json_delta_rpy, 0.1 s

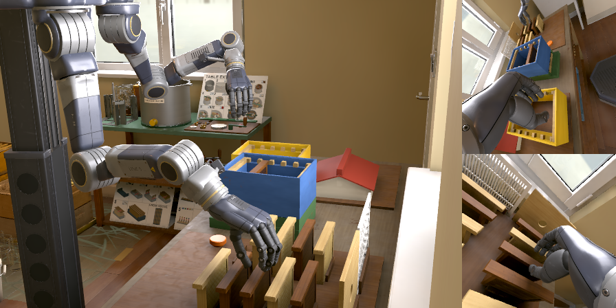R 509 -462 120, 15 -9 -98, 95 -25 17, 27, tips 15 26 125, 21 68 126, 4 68 126, -12 68 121, -27 70 109. L 405 311 242, 0 -1 -100, -22 98 -1, 29, tips 15 -25 124, 21 -69 126, 4 -69 126, -12 -69 121, -28 -71 109. Base. Camera 550 -1387 605, -9 95 -28, 100 9 -2

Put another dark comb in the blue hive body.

{"right": {"position": {"x": 0.0, "y": 0.3, "z": -5.1}}}
